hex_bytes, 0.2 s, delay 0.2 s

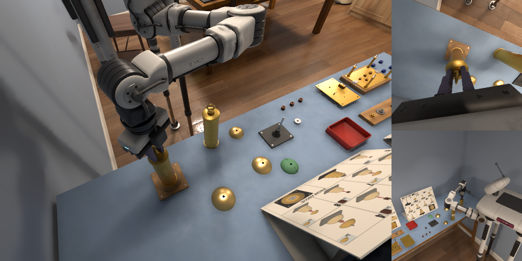R -131 427 247, 0 100 0, 51 0 86, 20. Base. Camera 618, -6 81 59, 100 7 0

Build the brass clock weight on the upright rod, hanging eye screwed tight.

7FD7F58018067FFD3BE66800800800
